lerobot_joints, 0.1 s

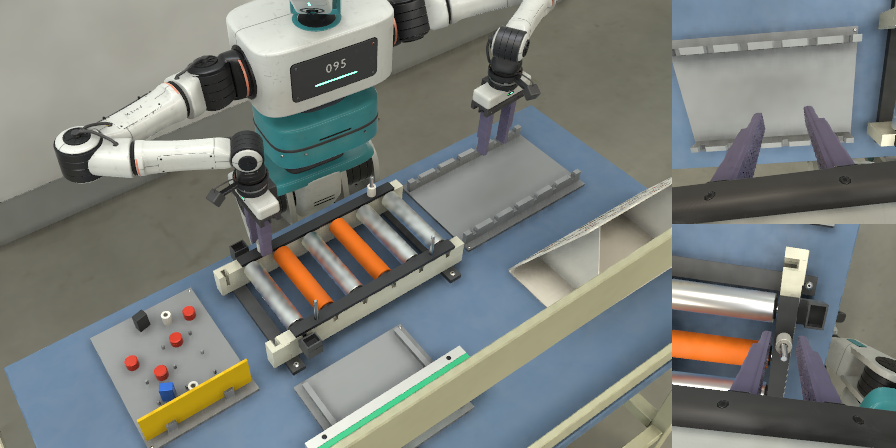R joints 102 74 -102 142 -88 87 -26, 285 -263 91, 0 0 -100, -100 -8 0, 33. L joints 118 73 -105 130 -76 94 -115, 331 296 159, 0 0 -100, 16 -99 0, 52. Torso joints 380. Base. Camera 1257 -589 1248, -60 31 -74, 48 88 -2
{"right_j1.pos": 101.8, "right_j2.pos": 73.9, "right_j3.pos": -101.6, "right_j4.pos": 142.2, "right_j5.pos": -88.3, "right_j6.pos": 87.2, "right_j7.pos": -26.4, "right_grip.pos": 26, "left_j1.pos": 117.9, "left_j2.pos": 73.3, "left_j3.pos": -105.2, "left_j4.pos": 129.9, "left_j5.pos": -76.5, "left_j6.pos": 94.0, "left_j7.pos": -114.7, "left_grip.pos": 41, "t1.pos": 379.7, "forward.pos": 0.0, "left.pos": 0.0, "turn_left.pos": 0.0}

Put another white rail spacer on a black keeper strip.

{"right_j1.pos": 102.2, "right_j2.pos": 73.9, "right_j3.pos": -101.1, "right_j4.pos": 142.3, "right_j5.pos": -87.5, "right_j6.pos": 87.7, "right_j7.pos": -26.5, "right_grip.pos": 28, "left_j1.pos": 118.0, "left_j2.pos": 73.3, "left_j3.pos": -105.1, "left_j4.pos": 129.9, "left_j5.pos": -76.5, "left_j6.pos": 94.0, "left_j7.pos": -114.7, "left_grip.pos": 40, "t1.pos": 379.8, "forward.pos": -0.1, "left.pos": -0.1, "turn_left.pos": 0.0}
